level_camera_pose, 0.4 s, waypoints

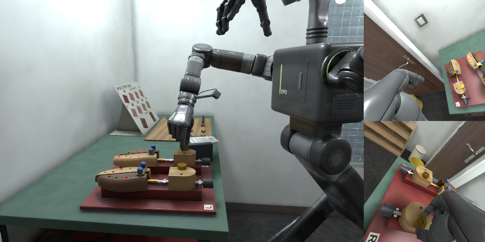R 11 259 778, 0 100 1, -32 1 -95, 9, tips 15 30 124, 15 65 125, 7 44 65, -9 41 58, -21 40 52. L 142 -84 573, 0 100 0, 97 0 26, 96, tips 15 12 123, 21 -106 124, 4 -106 125, -13 -107 122, -28 -104 102. Base. Camera 361, 0 22 98, 100 0 0
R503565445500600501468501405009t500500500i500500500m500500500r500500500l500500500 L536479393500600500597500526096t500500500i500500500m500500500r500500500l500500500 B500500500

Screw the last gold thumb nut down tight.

R502565445500600501421500439000t502515495i502484495m500500498r499501499l500501499 L535479394
